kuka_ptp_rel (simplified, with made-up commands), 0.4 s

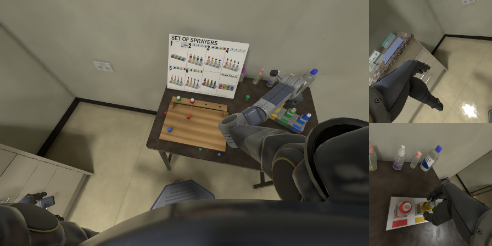R joints 11 41 59 66 -46 -54 19, 438 -611 101, 0 -2 -100, 21 -98 2, 32, tips 15 24 124, 24 71 126, 6 70 125, -10 41 63, -22 40 56. L joints 49 -22 32 130 32 -79 -32, 179 430 164, 0 0 -100, -77 -64 0, 96, tips 15 12 123, 21 -106 124, 4 -106 125, -13 -107 122, -28 -104 102. Torso joints 651. Base. Camera 95 -15 743, 46 -10 -88, -21 -98 0

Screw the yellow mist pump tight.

R: PTP_REL {A1 13.50, A2 -1.41, A3 -5.24, A4 -0.68, A5 36.85, A6 -8.76, A7 -57.41}
R: GRIP(31.9)
R: SET_ring({ring_x 0.1, ring_y 0.0, ring_z 1.9})
R: SET_little({little_x -0.5, little_y 0.1, little_z 1.0})
